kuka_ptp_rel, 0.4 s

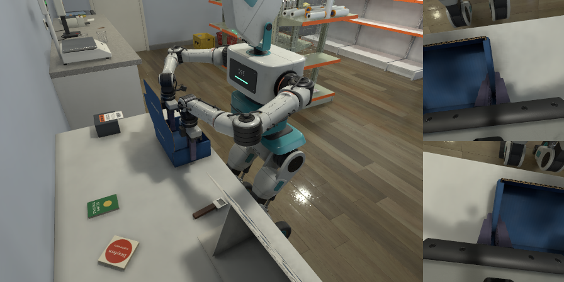R joints 84 52 -90 115 -96 88 -116, 409 -217 814, 0 -2 -100, 2 100 -2, 9. L joints 86 21 -93 101 86 -87 80, 415 43 811, 0 0 -100, 1 100 0, 9. Torso joints 287. Base. Camera 748 871 1522, -38 -72 -58, -88 47 -1

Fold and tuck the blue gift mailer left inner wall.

R: PTP_REL {A1 -0.07, A2 -6.53, A3 0.25, A4 -1.34, A5 -0.13, A6 0.71, A7 5.15}
R: GRIP(0.0)
L: PTP_REL {A1 1.04, A2 6.74, A3 -1.11, A4 4.14, A5 0.50, A6 0.99, A7 -2.60}
L: GRIP(7.2)
SET_torso({t1 -3.2})
